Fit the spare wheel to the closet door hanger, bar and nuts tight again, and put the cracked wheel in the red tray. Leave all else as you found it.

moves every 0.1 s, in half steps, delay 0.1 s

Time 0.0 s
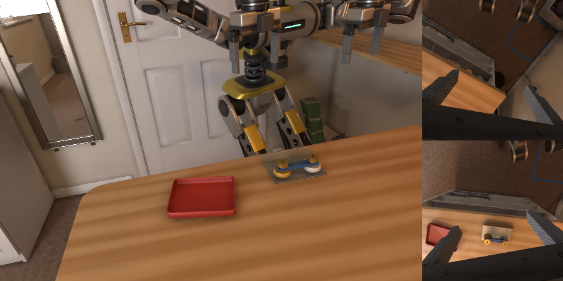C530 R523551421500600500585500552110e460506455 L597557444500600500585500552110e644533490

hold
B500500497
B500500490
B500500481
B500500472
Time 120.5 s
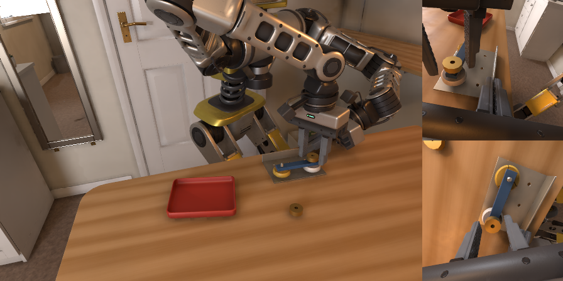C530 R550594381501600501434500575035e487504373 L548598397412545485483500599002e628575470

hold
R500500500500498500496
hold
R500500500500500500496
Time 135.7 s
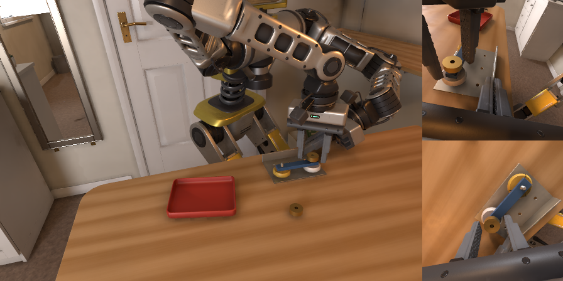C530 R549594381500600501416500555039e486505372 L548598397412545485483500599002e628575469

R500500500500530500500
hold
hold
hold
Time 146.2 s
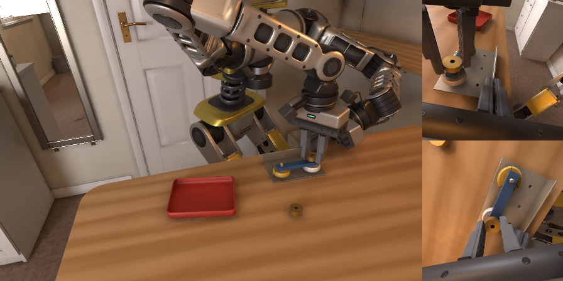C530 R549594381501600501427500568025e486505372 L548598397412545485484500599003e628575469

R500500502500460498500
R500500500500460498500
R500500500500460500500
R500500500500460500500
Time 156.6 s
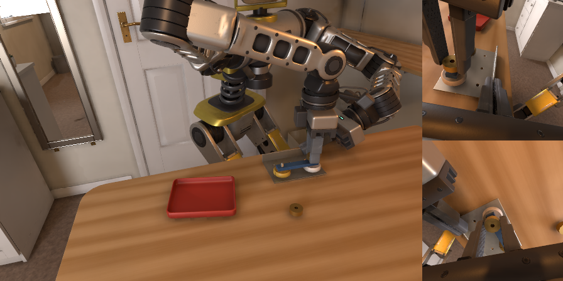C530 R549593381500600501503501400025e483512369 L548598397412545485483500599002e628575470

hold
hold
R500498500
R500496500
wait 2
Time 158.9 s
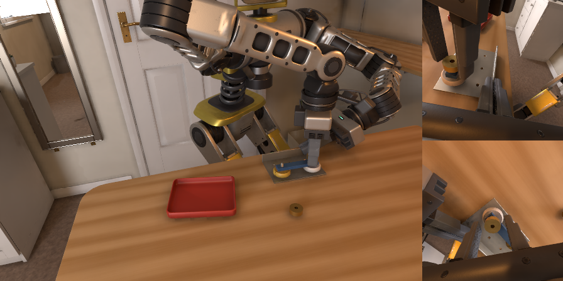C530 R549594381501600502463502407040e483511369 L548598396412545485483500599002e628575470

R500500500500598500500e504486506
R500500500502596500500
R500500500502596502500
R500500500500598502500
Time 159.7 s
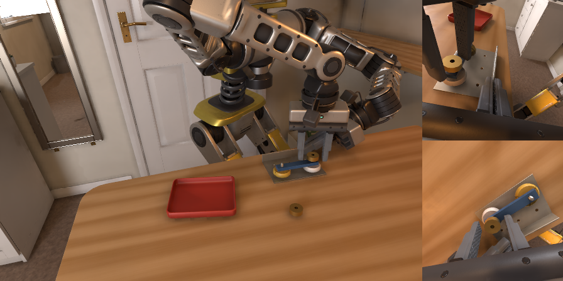C530 R549594381501600502405500531040e486505372 L548598396412545485483500599002e628575470

R500500500500576500500
R500500500500554502500
R500500500500528502500
R500500500500508500500
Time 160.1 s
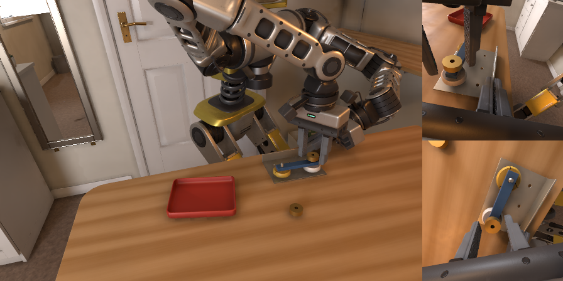C530 R549594381501600501432500574040e487502374 L548598396412545485483500599002e628575470

hold
hold
R500500500500500500496
hold
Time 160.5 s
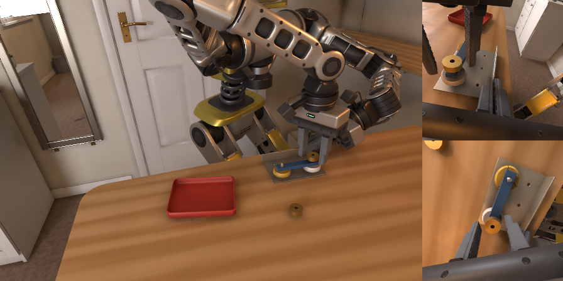C530 R549594381501600501433500575040e487502374 L548598396412545485483500599002e628575470

R500500500500500500496
hold
R500500500500500500496
hold
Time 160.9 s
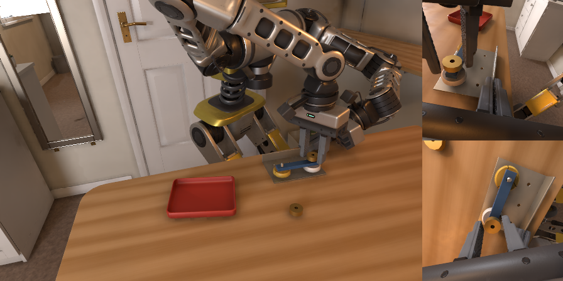C530 R549594381501600501433500575028e487502374 L548598396412545485483500599002e628575470

R500500500500500500496
hold
R500500500500500500496
hold
R500500500500500500496
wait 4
R500500500500490500500
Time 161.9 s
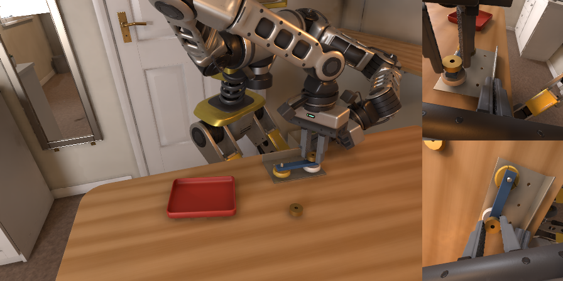C530 R549594381501600501434500575025e487502374 L548598397412545485483500599003e628575469

R500500500500474500500
R500500500500464500500
R500500500500460500500
R500500500500460498500
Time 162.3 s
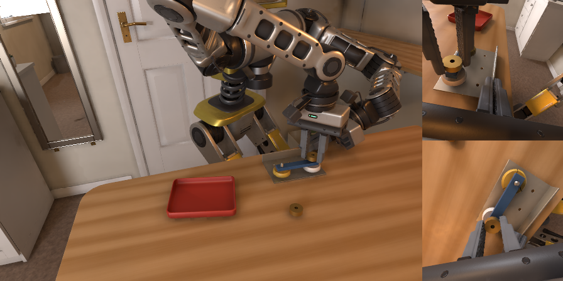C530 R549594381501600501420500559025e487503373 L548598397412545485483500599002e628575470

R500500500500460498500
R500500500500460500500
R500500500500460500500
R500500500500460498500
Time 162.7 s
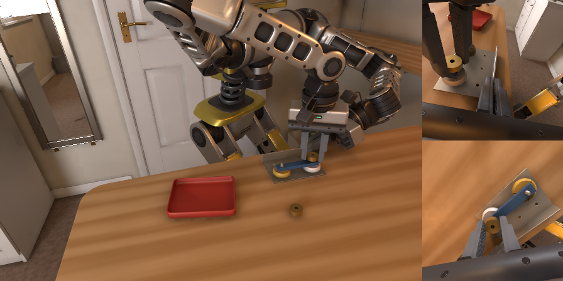C530 R549594381501600502405500532025e486504372 L548598397412545485483500599002e628575470

R500500500498460498500
R500500500498460498500
R500500500500460500500
R500500500500460500500
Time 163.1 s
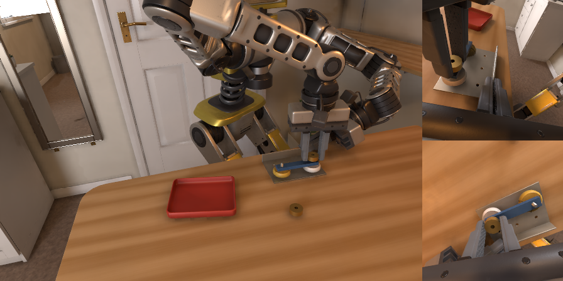C530 R549594381501600501400501501025e485506372 L548598397412545485483500599002e628575469

R500500500500464498500
R500500500500478498500
hold
hold
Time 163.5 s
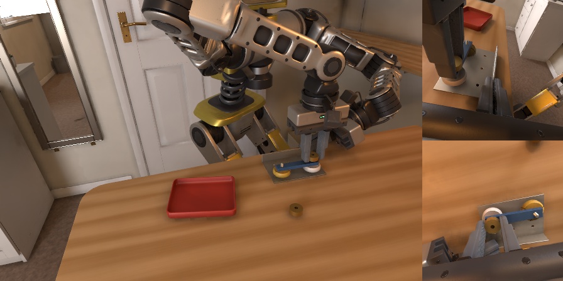C530 R549594381501600501402501480025e485507371 L548598397412545485483500599002e628575469

R500500500500492500500
R500500500500454500500
R500500500500412498500
R500500500498394498500
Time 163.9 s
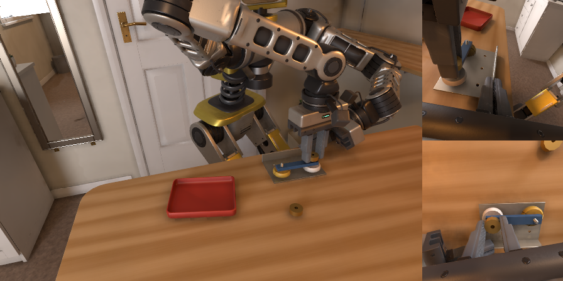C530 R550594381501600502410501456025e485507371 L548598397412545485483500599002e628575469

R500500500498392498500
R500500500500392498500
R500500500500390498500
R500500502500390498500
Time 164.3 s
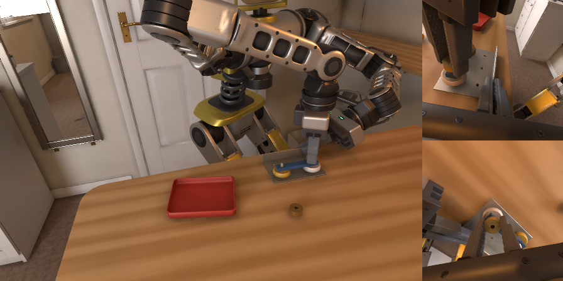C530 R550594381501600501472502404025e484510370 L548598397412545485483500599002e628575469

R500500502500416498500
R500500500500460500500
hold
hold
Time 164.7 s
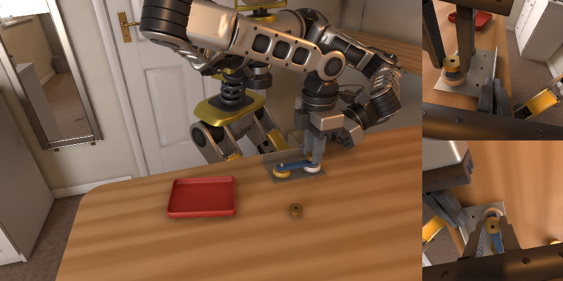C530 R550594381501600502521502402025e483512369 L548598397412545485483500599002e628575469

R500498500500500500500
R500496500
hold
hold
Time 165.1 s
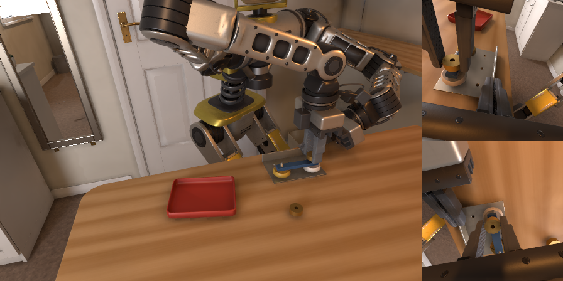C530 R550593381501600502521502402025e483512369 L548598397412545485483500599002e628575469

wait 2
R500498500
hold
R500498500
hold
R500498500
hold
R500498500
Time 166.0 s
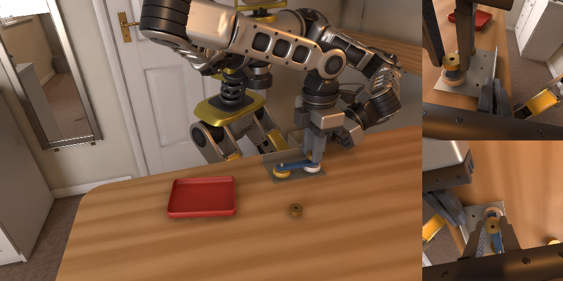C530 R549593381501600502521502402025e483512369 L548598397412545485483500599002e628575469

hold
R500498500
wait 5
R500496500500500500490
R500490500
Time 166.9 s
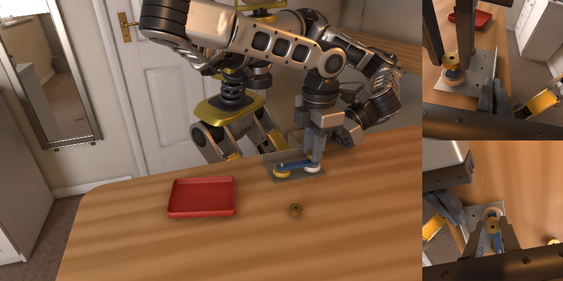C530 R549592381501600502521502402025e483511369 L548598397412545485483500599002e628575469

R500482500500500502500
R500478498500502502500
R502488484
R507498468498502500500
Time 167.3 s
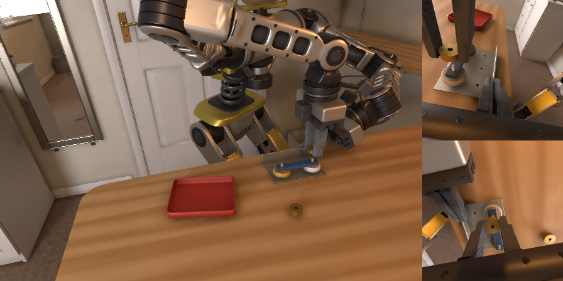C530 R550588380500600502520502402025e482510370 L548598397412545485483500599002e628575469

R507504462498504500500
R507504462
R507504462
R507504462500502500500
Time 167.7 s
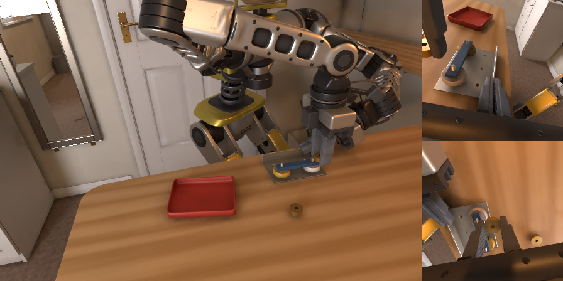C530 R551589372500600501519501402025e483511369 L548598397412545485483500599002e628575470

R507506462
R509506462
R509506462498502500500
R507506462
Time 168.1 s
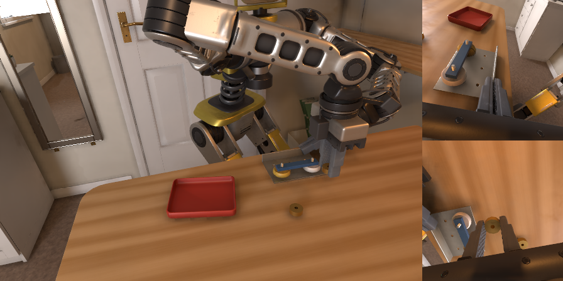C530 R553590363500600501518501402025e484512368 L548598397412545485483500599002e628575470

R505510464
R505516466e508516492
R505524472e510516492
R505528480e510516492
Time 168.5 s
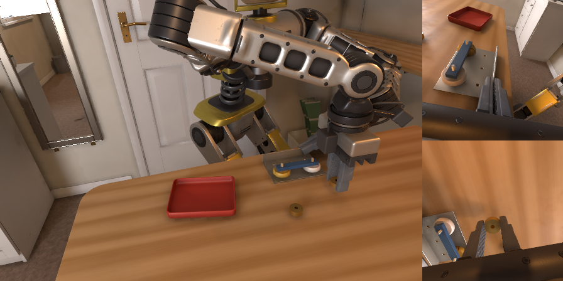C530 R554593356500600501517501401025e486515367 L548598397412545485483500599002e628575470

R502528486
R502526488
R502518492
R500510496
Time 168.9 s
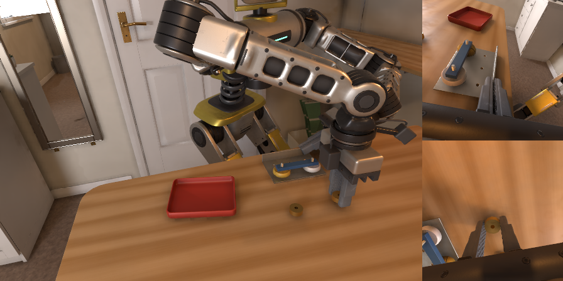C530 R554599352500600501517501401025e489518366 L548598397412545485483500599002e628575470

R500504498
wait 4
R500500500
R500502500
R500504500
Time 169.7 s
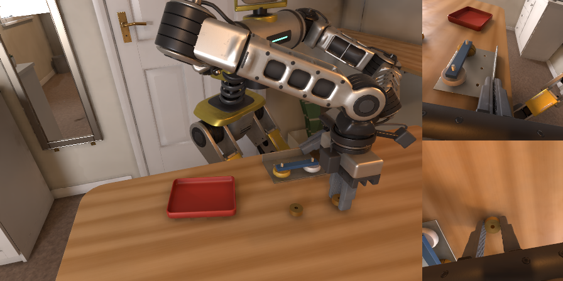C530 R554600352500600500517500401025e489518365 L548598397412545485483500599002e628575470

R500506500498500500500
R500506500
R502506500
R502506500
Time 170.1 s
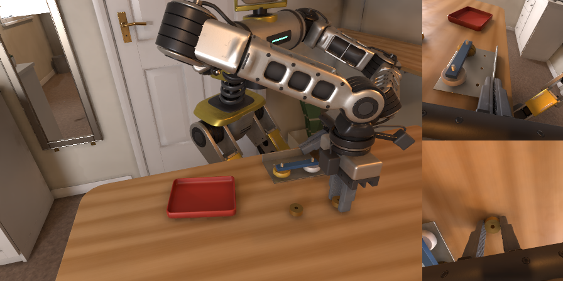C530 R555601352500600500517500401025e489518365 L548598397412545485483500599002e628575470

R500500500
hold
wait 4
R500500500500500500515
R500500500500500500511
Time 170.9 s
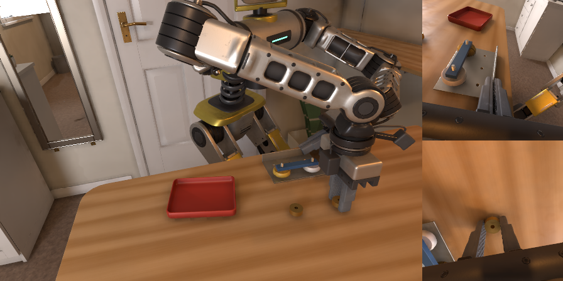C530 R555601352500600500517500401025e489518365 L548598397412545485483500599002e628575470

hold
hold
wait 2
R500498500
R500496500
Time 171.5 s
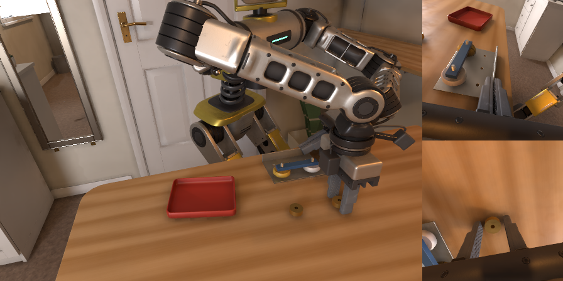C530 R555601352500600500517500401036e489518365 L548598397412545485483500599002e628575470

R500490500
R500486500
R500482500
R500478502
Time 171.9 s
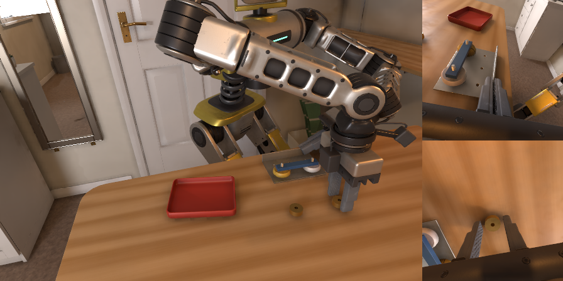C530 R555600352500600500517500401036e489518366 L548598397412545485483500599002e628575470

R498476506
R494474512
R489478522
R485484528
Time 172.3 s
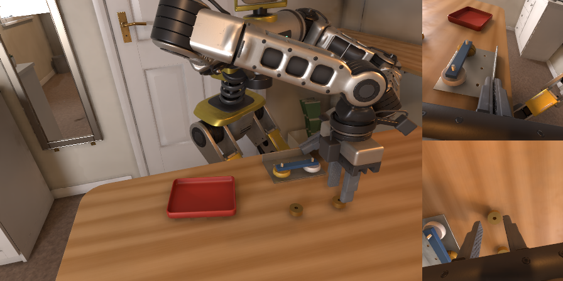C530 R554594353500600500517500401036e487515367 L548598397412545485483500599002e628575470

R483488532
R481488533
R481492533
R481494535
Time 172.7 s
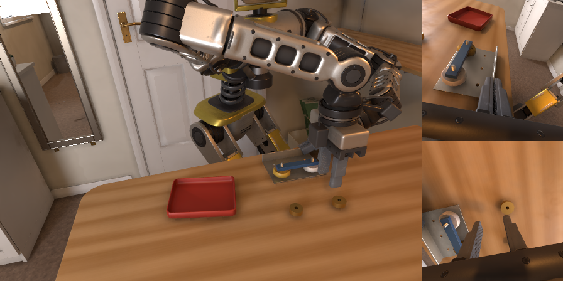C530 R550591360500600499517499401036e482513368 L548598397412545485483500599002e628575470

R481496535e480504503
R483500536
R483502534
R483502536
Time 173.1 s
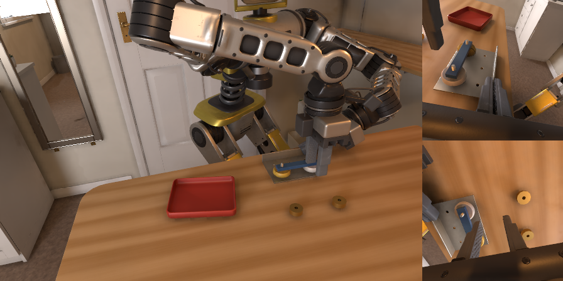C530 R546590369500600499517499401036e477513370 L548598397412545485483500599002e628575470

R483504536
R483504534
R483506532
R487510526
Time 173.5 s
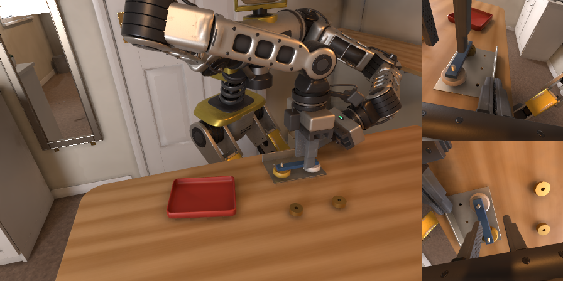C530 R543591376500600499517499401036e474513370 L548598397412545485483500599002e628575470

R492516516
R498522506
R500520502
R500514500
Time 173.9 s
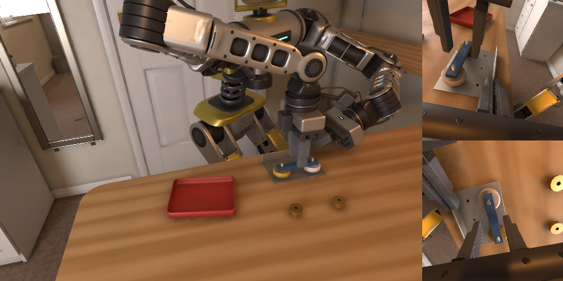C530 R541594380500600500517500401036e474514370 L548598397412545485483500599002e628575470

R500510500
R500506500
hold
hold
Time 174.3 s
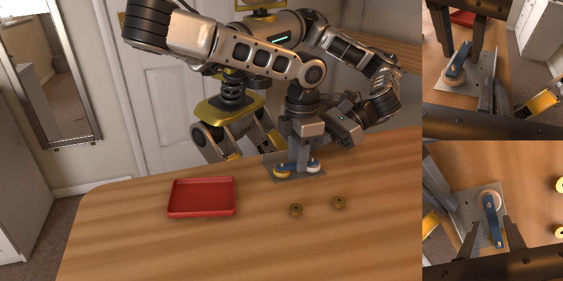C530 R541597380500600500517500401036e475514370 L548598397412545485483500599002e628575470

R500500496500502500464
hold
R498500498
hold
